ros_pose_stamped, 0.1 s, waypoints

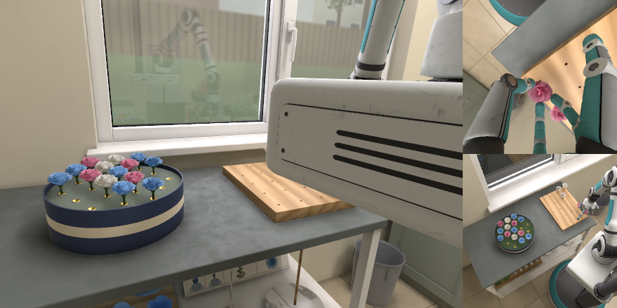R 375 -330 87, 4 1 -100, 97 -26 4, 39, tips 0 -27 147, 100 -32 139, 17 23 147, -16 22 147, -103 -33 137. Base. Camera 8 370 347, 76 -59 -28, -61 -79 3
pose: {position: {x: 0.3745, y: -0.3300, z: 0.0866}, orientation: {x: 0.793, y: 0.609, z: 0.021, w: 0.009}}
gripper: {position: 0.0387}
thumb: {thumb_x: 0.0000, thumb_y: -0.0266, thumb_z: 0.1468}
index: {index_x: 0.0997, index_y: -0.0321, index_z: 0.1392}
middle: {middle_x: 0.0166, middle_y: 0.0230, middle_z: 0.1468}
ring: {ring_x: -0.0159, ring_y: 0.0220, ring_z: 0.1465}
little: {little_x: -0.1035, little_y: -0.0334, little_z: 0.1374}
base: {forward: 0.0000, left: 0.0000, turn_left: 0.000}

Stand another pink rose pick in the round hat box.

pose: {position: {x: 0.3712, y: -0.3301, z: 0.1358}, orientation: {x: 0.792, y: 0.610, z: 0.019, w: 0.011}}
gripper: {position: 0.0236}
thumb: {thumb_x: 0.0000, thumb_y: -0.0214, thumb_z: 0.1448}
index: {index_x: 0.0971, index_y: -0.0312, index_z: 0.1411}
middle: {middle_x: 0.0134, middle_y: 0.0172, middle_z: 0.1441}
ring: {ring_x: -0.0131, ring_y: 0.0190, ring_z: 0.1449}
little: {little_x: -0.1047, little_y: -0.0334, little_z: 0.1371}
base: {forward: -0.0003, left: 0.0000, turn_left: 0.000}
